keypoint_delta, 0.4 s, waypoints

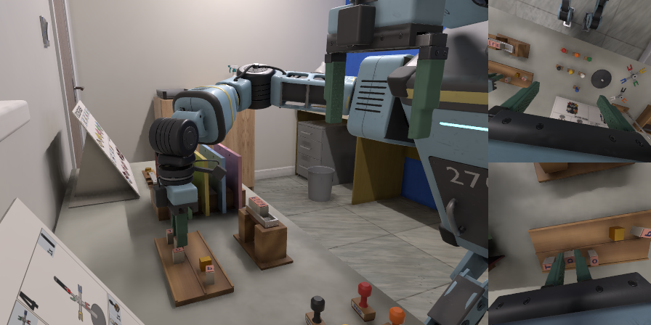R -132 326 627, 0 100 0, 45 1 -89, 19. L 142 52 381, 0 100 0, 46 0 -89, 110. Base. Camera 365, 0 26 97, 100 1 0

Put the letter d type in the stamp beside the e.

R505462500510500483491499516 L500500500 B500500500
